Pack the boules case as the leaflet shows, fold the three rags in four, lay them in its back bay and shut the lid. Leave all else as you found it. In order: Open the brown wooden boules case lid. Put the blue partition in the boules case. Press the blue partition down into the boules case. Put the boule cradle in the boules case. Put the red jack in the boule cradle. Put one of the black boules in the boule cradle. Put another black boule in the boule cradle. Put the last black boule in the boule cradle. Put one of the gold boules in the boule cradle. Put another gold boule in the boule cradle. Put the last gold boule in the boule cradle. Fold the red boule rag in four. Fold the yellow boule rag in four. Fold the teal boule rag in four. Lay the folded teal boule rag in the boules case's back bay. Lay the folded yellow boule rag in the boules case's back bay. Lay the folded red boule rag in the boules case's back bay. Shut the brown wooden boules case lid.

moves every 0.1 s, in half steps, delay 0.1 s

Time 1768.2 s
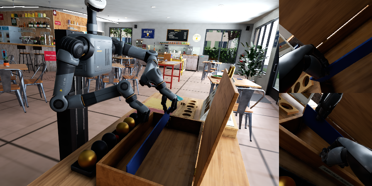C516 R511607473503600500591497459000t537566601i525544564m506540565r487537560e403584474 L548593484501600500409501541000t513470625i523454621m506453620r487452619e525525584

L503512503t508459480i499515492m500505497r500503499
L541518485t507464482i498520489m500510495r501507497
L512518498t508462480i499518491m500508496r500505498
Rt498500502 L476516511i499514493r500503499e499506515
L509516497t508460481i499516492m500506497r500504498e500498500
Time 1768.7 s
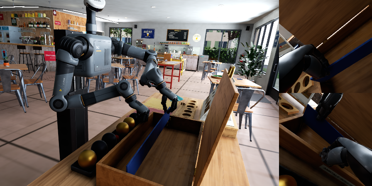C516 R511607473503600500591497459000t537565601i525543564m506540565r487537560e403584474 L547593484502600499409502541000t513465624i524449623m506448623r487449621e525525586

L547514483t508464483i498520490m500510495r501508497e500498481
L515512499t509462481i499517492m500507497r500505498e499504498
L478512514t509458480r500503499e500504523
Rt497499502 L508510499i499515491m500505497r500504498e500498506
L543510482t508464482i498520489m500510495
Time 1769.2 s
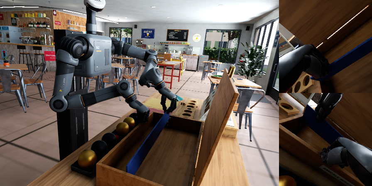C516 R512607473503600500591498459000t537564602i525543564m506540565r487537560e403584474 L546593485503600499409503541000t514463624i524448624m506447623r487447621e525525585

Rt497501500 L510506498t508461480i499517491m500507496r500505498
L475506518m500504498r500503499
L505508502t508460481i499516492m500506497r500504498
L540510488t508463481i498519491m500509496r501507497e500496483
L509510501i499517492m500507497r500505498e501498496
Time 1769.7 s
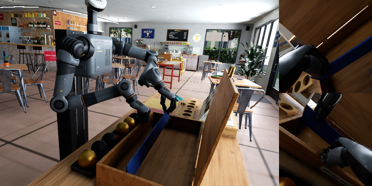C516 R512607473503600500591498459000t537564602i525543564m506540565r487537560e403584474 L547593484501600500409501541000t514465624i524449623m506449623r487449621e525525585

Rt499500501 L475512518i499515492m500505497r500504498e500502523
L509512501t507462481i499517491m500507496r500506497e499502504
Rt498501501 L543512484t507464481r501507497e499500479
L510510498t508463481i499518492m500508497r500505498e499506492
Rt498500502 L474510516i499515492m500506497r500504498e500506517
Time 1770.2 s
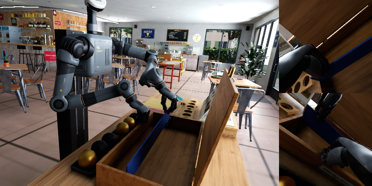C516 R511607473503600500591497459000t537565601i525543564m506540565r487537560e403584474 L547593484501600500409501541000t514467624i524451623m506450622r487450620e525525585

L507512502t508462481i499517490e500502506
L542514487t507464481i498520490r501507497e500500481
L509512501i499517492m500508497r500505498e499504498
L465512521t508460480i499515492m500506497r500503499e499506526
L461512522t507462481i499518490m500508495r500505498e499506526
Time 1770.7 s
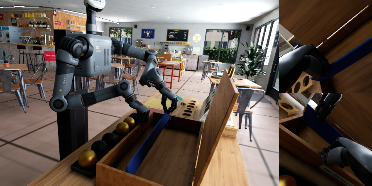C516 R512607473503600500591497459000t537565602i525544564m506540565r487537560e403584474 L546593485503600499409503541000t514463623i524447624m506446624r487446621e525525587

L468514518t507466482i498521490m500511494r501508497e499504515
Li498524489
R496526499t498503499 L478516514
L481516513t505478489i498521492m500513495r501509497
L493514509t501493497i499508498m500505498r500504499
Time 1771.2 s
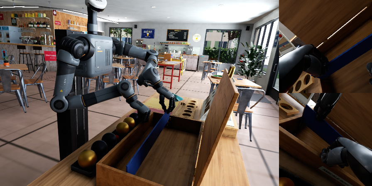C516 R512607472503600501591498459000t537564603i525543564m506540565r487537560e403584474 L544592486504600499409504541000t515455621i525439626m506439626r486439624e525525588

Rt498503499 L502512506t500501500i500501500m500501500r500501500
Rt498502499 L502510506t500502500i500499500m500499500r500499500
L507510502t499502500i500499499m500499499r500499499
L530508489t499502500i500499499m500499499r500499499
Rt498501500 L544504480t500508500i500496499m500496499r500496499
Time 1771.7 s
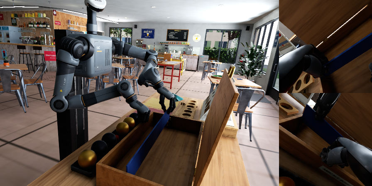C516 R512607473502600500591498459000t537565601i525543564m506540565r487537560e403584474 L546594486502600500409502541005t515459622i525437626m506437626r486438623e525525587

L501498497t502510500m500495499r499494498e501494497
L457500516t503504499i500498499m500498499r500497498e500496519
L490500502t503502500m500501500e500498506
L544500480t501500501r500501500e500496483
L514502491i500502500r500502500
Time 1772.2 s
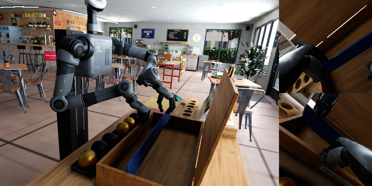C516 R512607473502600500591498459000t537565601i525543563m506540565r487537560e403584474 L546593486502600500409502541023t517473623i525434625m506434625r486433621e525524586

Rt498500501 L460506512i500501500
L492508503
L550506480
L514506493m500502499r500501499e501496496
L457504516e501496521
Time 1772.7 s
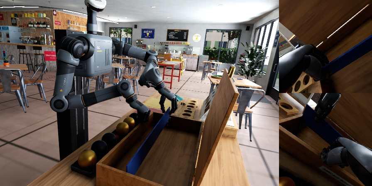C516 R512607473502600500591498459000t537565601i525543564m506540565r487537560e403584474 L549594484502600500409501541024t517475624i525434625m506434625r486434621e525525585

Rt498501501 L489502504e500500506
L548500480e500500477
L516502492e500500494
L459504517e500500519
L494504506e500500506
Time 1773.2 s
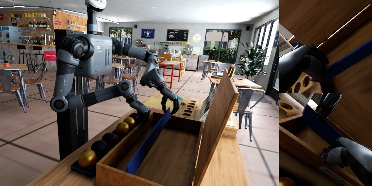C516 R512607473502600500591498459000t537564602i525543564m506540565r487537560e403584474 L545594485501600500409501541021t517472624i525434625m506435625r486434621e525525587

L551502484e500498483
L517500494e501498496
L457498516e500500519
L489500504e500500506
L544504482e500498481
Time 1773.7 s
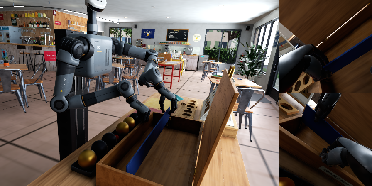C516 R512607473503600500591498459000t537565601i525543564m506540565r487537560e403584474 L543593487502600500409502541023t517472624i525432625m506432625r486433621e525525587

L512504493e500500494
L459504515e500504517
L489504504e499504504
L546506481r500501500e500498481
L515506495
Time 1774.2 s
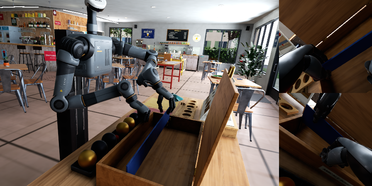C516 R512607473502600500591498459000t537565601i525543564m506540565r487537560e403584474 L546594486502600500409502541021t517472624i525434625m506434625r486434621e525525585

L463504520
L494502506
L551502482
L518502491e502494493
L462502514e502496516
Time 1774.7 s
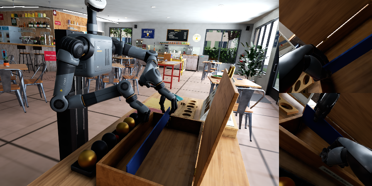C516 R512607473502600500591498459000t537565602i525543564m506540565r487537560e403584474 L549594485502600500409501541023t517474624i525434625m506435625r486434621e525525586

L492502503e501498502
Rt498501500 L550500480e500498477
L516500492e500500494
L459500517e500500523
L491502505e500500506
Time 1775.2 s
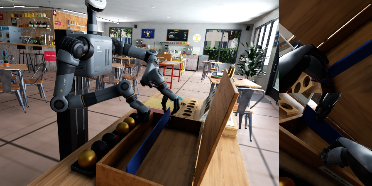C516 R512607473503600500591498459000t537565601i525543564m506540565r487537560e403584474 L546594486501600500409501541022t517473624i525434625m506435625r486435621e525525587

L549506482e500500481
L514506493e500500494
L457504516e500502517
Rt499502500 L489504504e499504504
L546502479e500500481
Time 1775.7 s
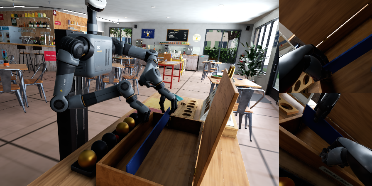C516 R512607473503600500591498459000t537565601i525543563m506540565r487537560e403584474 L544594487502600500409502541023t517472624i525433625m506433625r486433621e525525587

L514502491e501496496
L457502516
Rt498502500 L490504508
L548504487m500501500
L515502495
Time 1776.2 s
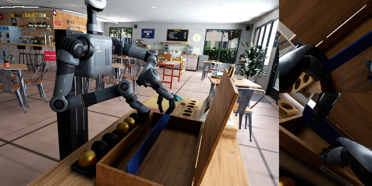C516 R512607473502600500591498459000t537565601i525544564m506540565r487537560e403584474 L546594486502600500409502541021t517472624i525434625m506434625r486434621e525525586

L458498513e500498519
L489498504e501494504
L546498481e501492480
L514500493m500503499e501496491
L457504511
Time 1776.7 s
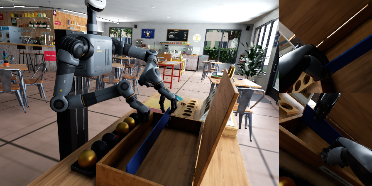C516 R512607473503600500591498459000t537565601i525544564m506540565r487537560e403584474 L548593485502600500409502541022t517472624i525434625m506435625r486434621e525524586

L493504498m500500499
L551502475
L517502489
L459502517e500498519
L493504505e501494504
